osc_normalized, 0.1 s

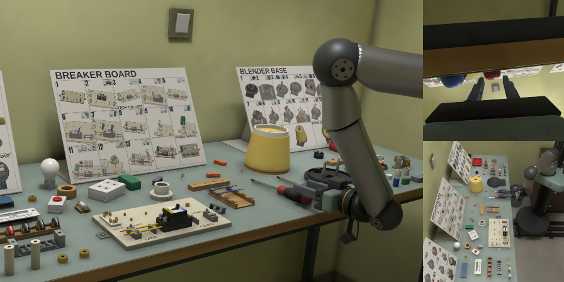R 422 -175 46, 72 -69 -5, 69 72 0, 41. Camera 601 1122 500, 5 -96 -27, -99 -7 9

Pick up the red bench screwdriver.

[-0.001, 0.002, -0.014, 0.000, 0.000, 0.000, 0.25]
